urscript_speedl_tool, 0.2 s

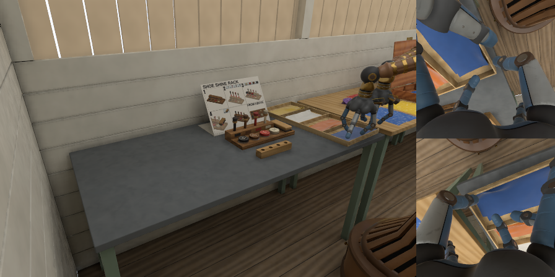R 903 554 1406, -3 100 3, -83 -4 56, 48, tips 0 -34 179, 145 0 159, 0 34 179, -145 0 158. L 748 559 1285, -3 100 3, 77 4 -63, 47, tips 0 34 179, 146 0 158, 0 -33 179, -146 0 158. Base. Camera 640, -1 42 91, 100 1 0

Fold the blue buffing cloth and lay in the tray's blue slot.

speedl(in_tool([-0.002, 0.003, -0.107, 0.00, 0.00, 0.00]), a=5) # right
rq_move(192) # right
set_thumb([0.000, 0.000, 0.000]) # right
set_index([0.002, 0.000, -0.005]) # right
set_middle([0.000, 0.000, 0.000]) # right
set_ring([0.000, 0.000, 0.000]) # right
speedl(in_tool([0.001, -0.007, -0.108, 0.00, 0.00, 0.00]), a=5) # left
rq_move(192) # left
set_thumb([0.000, 0.000, 0.000]) # left
set_index([0.000, 0.000, 0.000]) # left
set_middle([0.000, 0.000, 0.000]) # left
set_ring([-0.006, 0.000, -0.005]) # left
set_base([0.000, 0.000, 0.00])
